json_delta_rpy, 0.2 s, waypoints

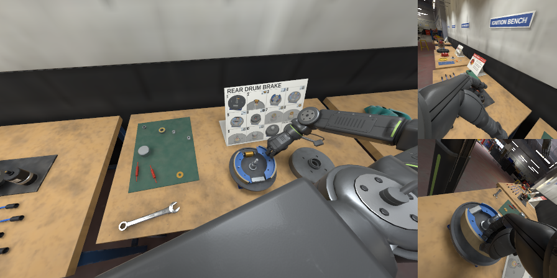R 283 -400 110, -1 0 -100, 2 100 0, 1, tips 13 33 104, 20 47 105, 5 46 105, -9 36 47, -18 35 42. L 366 410 472, 65 -36 -67, -51 -86 -3, 81, tips 13 10 103, 18 -89 104, 3 -89 105, -11 -90 102, -24 -88 86. Base. Head -23 54. Camera 118 -29 646, 54 -23 -81, -39 -92 0

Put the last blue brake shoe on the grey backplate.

{"right": {"position": {"x": 0.4, "y": 0.6, "z": 0.0}, "rotation": {"roll": 1.0, "pitch": 0.4, "yaw": 0.0}, "grip": 0.00, "thumb": {"thumb_x": 4.0, "thumb_y": 31.1, "thumb_z": -17.1}, "index": {"index_x": -4.1, "index_y": -19.6, "index_z": -10.5}, "middle": {"middle_x": -0.7, "middle_y": -17.6, "middle_z": -11.0}, "ring": {"ring_x": -0.3, "ring_y": -0.6, "ring_z": -0.2}, "little": {"little_x": 0.3, "little_y": 0.0, "little_z": -0.1}}, "left": {"position": {"x": -0.1, "y": 0.1, "z": 0.0}}, "base": {"forward": 0.0, "left": 0.1, "turn_left": 0.0}}
